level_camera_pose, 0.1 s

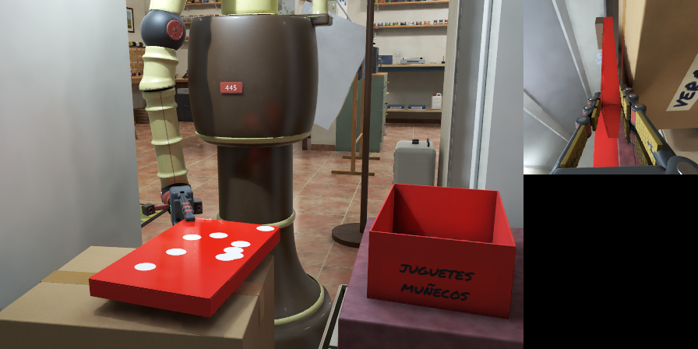R -158 342 1025, 26 1 -96, 0 100 1, 29. Camera 943, 0 22 98, 100 1 0
R461586506526501404500600501029

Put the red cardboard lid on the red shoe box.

R461585506527500404500600500016
